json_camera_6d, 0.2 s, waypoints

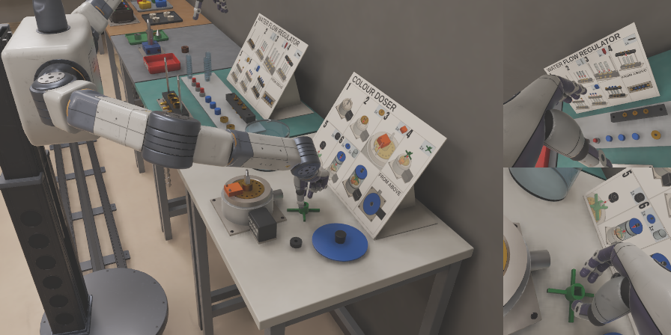R 139 81 1263, 0 83 55, 38 -51 77, 34, tips 15 22 124, 24 72 125, 6 71 125, -10 40 66, -21 39 60. L -131 -494 1522, 0 84 55, -73 38 -57, 96, tips 15 12 123, 21 -106 124, 4 -106 125, -13 -107 122, -28 -104 102. Base. Camera 809, 0 -83 -55
{"right": {"position": [0.139, 0.081, 1.263], "rotation": [-0.924, -0.210, 0.319, 0.382, -0.510, 0.771], "gripper": 0.034, "thumb": [0.015, 0.022, 0.124], "index": [0.024, 0.072, 0.125], "middle": [0.006, 0.071, 0.125], "ring": [-0.010, 0.040, 0.066], "little": [-0.021, 0.039, 0.060]}, "left": {"position": [-0.131, -0.494, 1.522], "rotation": [0.683, 0.401, -0.611, -0.731, 0.377, -0.569], "gripper": 0.096, "thumb": [0.015, 0.012, 0.123], "index": [0.021, -0.106, 0.124], "middle": [0.004, -0.106, 0.125], "ring": [-0.013, -0.107, 0.122], "little": [-0.028, -0.104, 0.102]}, "base": [0.000, 0.000, 0.000]}

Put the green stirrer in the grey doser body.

{"right": {"position": [0.139, 0.094, 1.272], "rotation": [-0.924, -0.210, 0.319, 0.382, -0.511, 0.770], "gripper": 0.027, "thumb": [0.015, 0.026, 0.124], "index": [0.024, 0.068, 0.125], "middle": [0.006, 0.066, 0.125], "ring": [-0.010, 0.040, 0.066], "little": [-0.021, 0.039, 0.059]}, "left": {"position": [-0.131, -0.494, 1.522], "rotation": [0.683, 0.401, -0.611, -0.731, 0.377, -0.569], "gripper": 0.096, "thumb": [0.015, 0.012, 0.123], "index": [0.021, -0.106, 0.124], "middle": [0.004, -0.106, 0.125], "ring": [-0.013, -0.107, 0.122], "little": [-0.028, -0.104, 0.102]}, "base": [0.000, 0.000, 0.000]}
